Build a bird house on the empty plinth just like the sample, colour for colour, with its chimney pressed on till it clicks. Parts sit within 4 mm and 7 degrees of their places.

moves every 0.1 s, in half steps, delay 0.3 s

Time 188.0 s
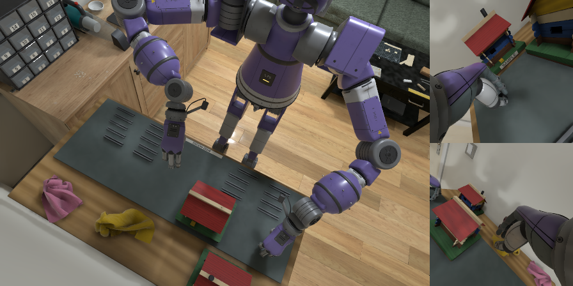C562 R486688334497596472491472405015t515532625i523561626m507562625r490540566e449628431 L569736273495600495567507574007t515466624i524446625m506442626r490460564e645665334

R467518532494490499500 L454434526t500494499r500499498
R482518516498494500500 L441424532r500499498
R493514505 L432422537502498500500t500493498m500504498
L428422539t500492498i499502499m500505498r500499498
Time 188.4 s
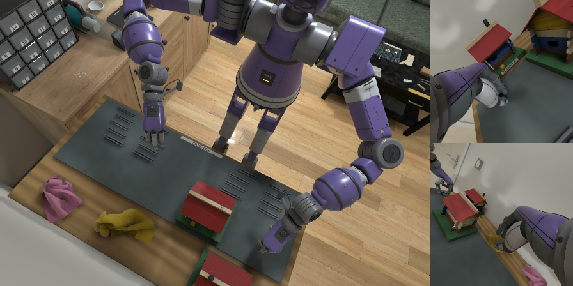C562 R474689346502593464505464407015t515532625i523561626m507562625r490540566e450629455 L566730275495600495567507574007t515467624i523447624m506442625r490460561e646663333

R500502500 L430422539e459488476
L430420541500500502500t500492498i499503499m500506498r500499498e455486476
L430422541e447488475
L430426539e441488476
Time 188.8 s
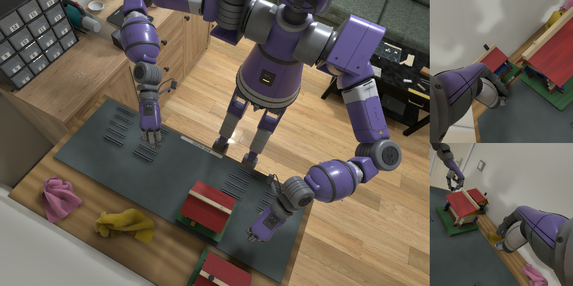C562 R470692349503593462508462408015t515532625i523561626m507562625r490540566e451630457 L554715282495600495566507575007t515466624i524447625m506442625r490459559e641662330

L432430537
L443448533
L454476526
L472500516
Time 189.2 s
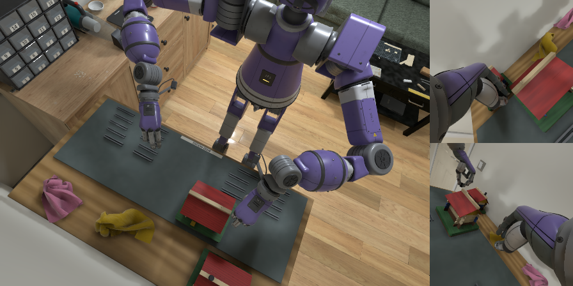C562 R470692350503593463508463408015t515532625i523561626m507562625r490540566e451630457 L539698291494600495566508575006t515466625i523447625m507442626r490458556e630659325

L485514508
L494520503
L498518502t499492497i500502499m499506497r499499499
hold
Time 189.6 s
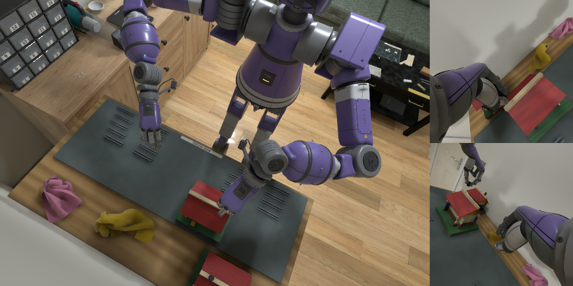C562 R470692349503593463508463408015t515532625i523561626m507562625r490540566e451630457 L527689297494600495566508575006t515466625i523447625m507442626r490458556e620658323

hold
L500500500500498502500
hold
L500500500500500500500
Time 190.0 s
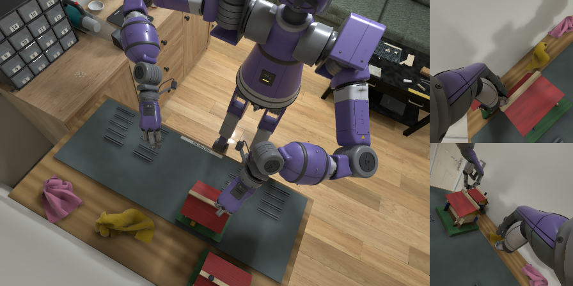C562 R470692349503593463508462408015t515532625i523561626m507562625r490540566e451630457 L526693298494600495566507575006t515466624i523448625m506443625r489457556e620660324

hold
hold
hold
L498502500
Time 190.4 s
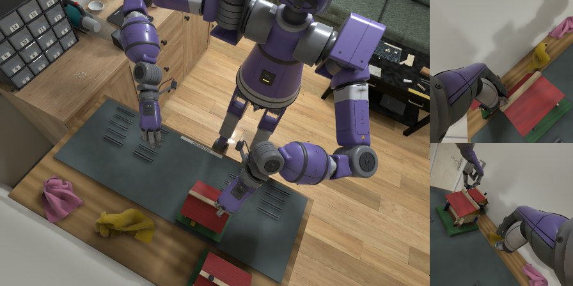C562 R470692349503593463508462408015t515532625i523561626m507562625r490540566e451630457 L526693298494600495566508575006t515466624i524448625m506443625r489457555e620660324

L496504499501500496500
L496506501
L498506502501500496500t498492498i500501500m500507497
L500508500
L500508500
L500510500
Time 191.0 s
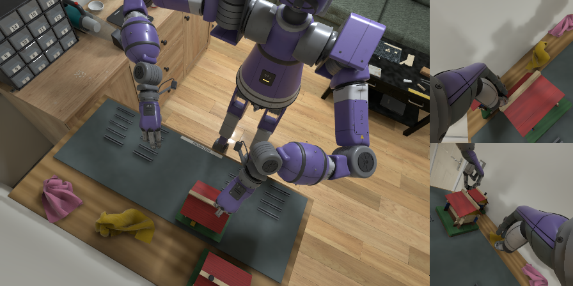C562 R470692349503593463508462408015t515532625i523561626m507562625r490540566e451630457 L526693298496600495566507575006t515466624i524448625m506443625r489457555e619660323

L500508500
L500508500
L500506500
L500508500
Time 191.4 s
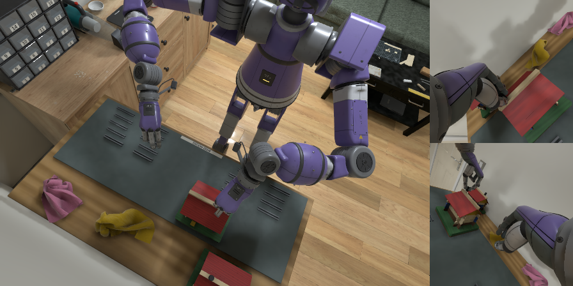C562 R470692349503593463508462408015t515532625i523561626m507562625r490540566e451630457 L526695298497600495566506575006t515466624i524448625m506443625r489457555e618661324

L500506500
L500506500
L500504500
L500504500
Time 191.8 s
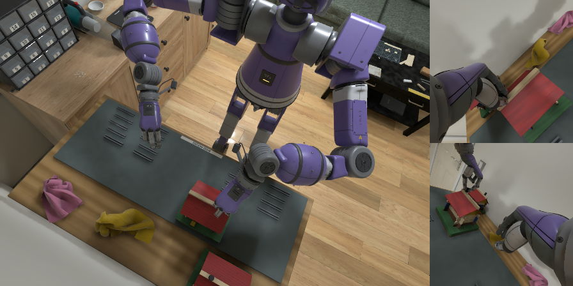C562 R470692349503593463508462408015t515532625i523561626m507562625r490540566e451630457 L526697298497600495566506575006t515466624i524448625m506443625r489457555e618662324

L500504500
hold
hold
Lt499496499i499500500m500504498
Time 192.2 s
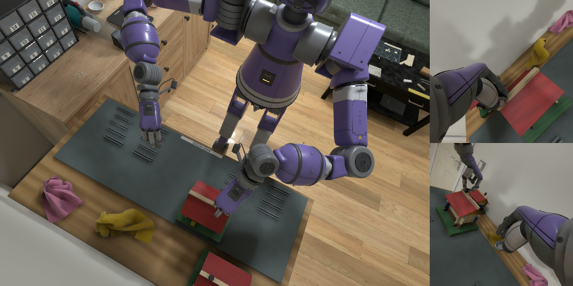C562 R470692350503593463508462408015t515532625i523561626m507562625r490540566e451630457 L526697298497600495566506575006t514466624i524448625m506443625r489457555e618662324

L500500500t500501500i500501500m500501500
Li500499500m500499500
L500498500t500502500i500498500m500498500
L500494500t500502500i500497500m500498500
L502486500t500503500i500496500m500497500
L506472499t500507500i501488500m500492500r500502504
L512460500498502502500t500501500i500493501m500498500r501503506
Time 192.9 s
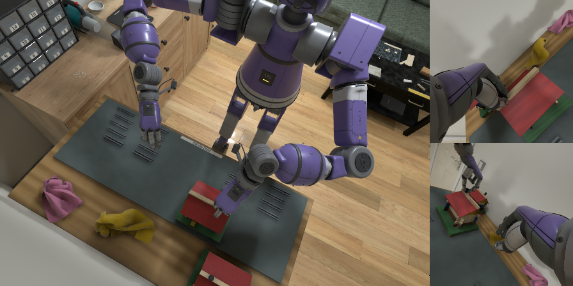C562 R470692349503593463508462408015t515532625i523561626m507562625r490540566e451630457 L526697298497600495566505575010t515468624i523446625m506440626r489457555e618662324

L532458500495506505500i500494501m500499500r501502507
L557464500493512509500r500501506e574478504
L587476498490516513500r500500504e615478517
L605488498488518515500e640476537
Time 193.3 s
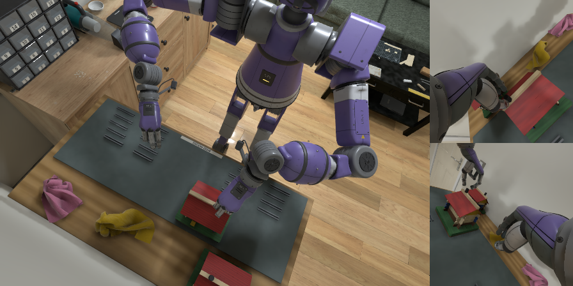C562 R470692349503593463508462408015t515532625i523561626m507562625r490540566e451630457 L527691298496600494567507574021t514472624i524437626m506436626r490459560e619660323

L619500500486522516500r500500501e655466559
L621502498485522520500r500500501e655444575
L617510500487522518500
L601516498490520517500
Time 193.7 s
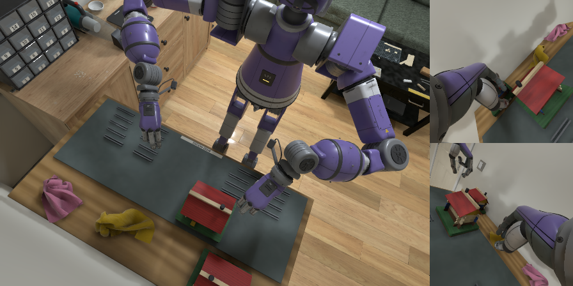C562 R470692349503593463508462408015t515532625i523561626m507562625r490540566e451630457 L546686298485598487574519565020t515471624i524436626m506436626r490459565e641656327

L577520496492514513500
L555522497495510509500
L528520500
L510516499
